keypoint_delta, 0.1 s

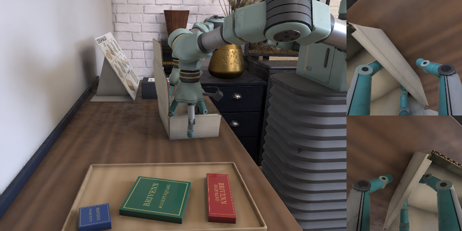R 31 337 1048, 0 100 1, 9 1 -100, 57, tips 0 -37 146, 31 18 146, -31 19 146. L 50 338 829, 0 100 0, 8 0 -100, 58, tips 0 38 146, 32 -19 146, -31 -19 146. Base. Camera 370, 0 34 94, 100 -1 0

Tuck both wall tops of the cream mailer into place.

R493460497493501504506500497t500500500i500500500m499501500 L511459499507500496493501503t500500500i501500500m499500500 B500500500
